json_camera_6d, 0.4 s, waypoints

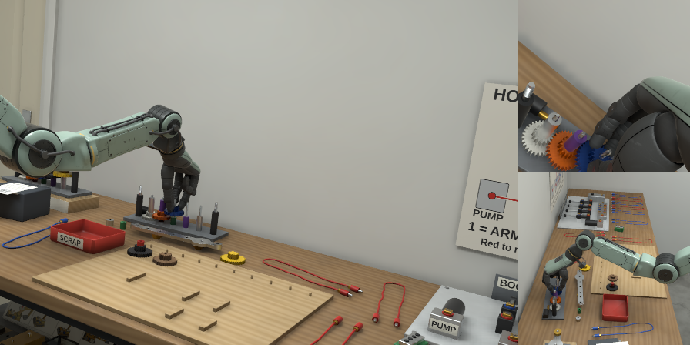R -228 85 1570, -12 98 17, 40 -11 91, 13, tips 19 39 148, 31 69 149, 8 72 150, -13 51 67. Base. Camera 439, 12 -98 -17
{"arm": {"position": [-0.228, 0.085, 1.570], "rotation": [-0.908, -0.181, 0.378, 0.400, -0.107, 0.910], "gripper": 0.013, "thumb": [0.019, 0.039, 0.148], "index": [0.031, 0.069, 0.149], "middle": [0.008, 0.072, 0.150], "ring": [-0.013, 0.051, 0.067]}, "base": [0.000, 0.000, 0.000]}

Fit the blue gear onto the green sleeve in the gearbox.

{"arm": {"position": [-0.229, 0.094, 1.571], "rotation": [-0.908, -0.179, 0.378, 0.400, -0.109, 0.910], "gripper": 0.000, "thumb": [0.020, 0.050, 0.145], "index": [0.029, 0.065, 0.148], "middle": [0.008, 0.066, 0.147], "ring": [-0.013, 0.051, 0.067]}, "base": [0.000, 0.000, 0.000]}
